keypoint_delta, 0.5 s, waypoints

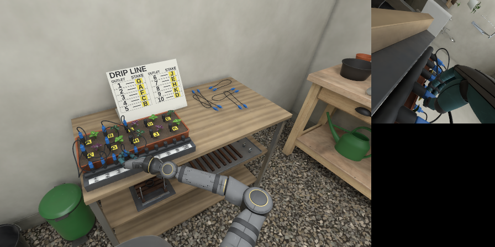R -249 616 558, -55 11 83, -84 -13 -54, 7, tips 10 30 104, 20 48 105, 5 50 106. Base. Camera 1544, 0 63 78, 100 0 0

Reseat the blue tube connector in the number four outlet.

R500496500493499497505500504t506530485i496481491m499488494 B500500500
